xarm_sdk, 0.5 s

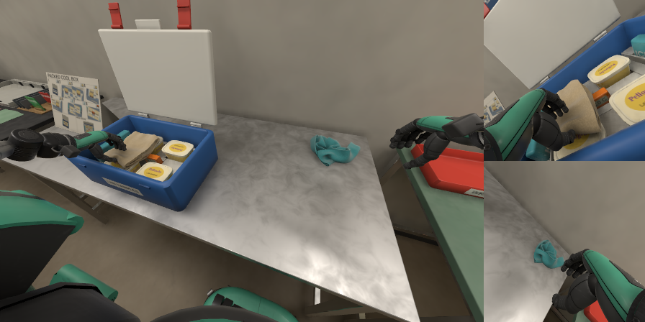R 530 -236 1051, 17 4 -98, 95 26 18, 47, tips 15 16 124, 21 78 125, 4 77 125, -12 78 122, -28 80 109. L 376 631 941, 27 1 -96, -96 -5 -27, 35, tips 15 -21 124, 21 -72 125, 4 -72 125, -12 -72 122, -28 -74 109. Base. Head 20 40. Camera 120 29 1332, 66 26 -71, 34 -94 -3
right.set_servo_cartesian([530.3, -236.4, 1050.9, 169.8, 0.1, 105.2])
right.set_gripper_position(413)
right.move_thumb(15.0, 15.8, 124.4)
right.move_index(21.1, 77.6, 125.3)
right.move_middle(3.7, 77.1, 125.4)
right.move_ring(-12.3, 77.9, 121.9)
right.move_little(-27.9, 79.6, 109.2)
left.set_servo_cartesian([376.4, 630.6, 941.0, -164.0, -0.2, -86.8])
left.set_gripper_position(314)
left.move_thumb(15.5, -21.3, 124.3)
left.move_index(20.8, -71.9, 125.1)
left.move_middle(3.9, -71.6, 125.0)
left.move_ring(-12.4, -71.7, 121.7)
left.move_little(-27.7, -74.0, 109.2)
base.move(0.0, 0.0, 0.0)
head.move(20.1, 39.9)

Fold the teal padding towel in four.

right.set_servo_cartesian([530.5, -236.5, 1050.7, 169.9, 0.1, 105.2])
right.move_thumb(14.8, 15.1, 124.8)
right.move_index(21.0, 77.5, 125.4)
right.move_ring(-12.9, 77.6, 122.0)
left.set_servo_cartesian([377.5, 630.9, 970.7, -167.0, -0.3, -87.4])
left.set_gripper_position(299)
left.move_thumb(15.5, -21.8, 124.3)
left.move_index(20.7, -71.8, 125.1)
left.move_middle(3.9, -71.0, 125.0)
left.move_ring(-12.5, -71.3, 121.7)
left.move_little(-27.6, -73.3, 109.2)
base.move(0.0, -0.2, 0.0)
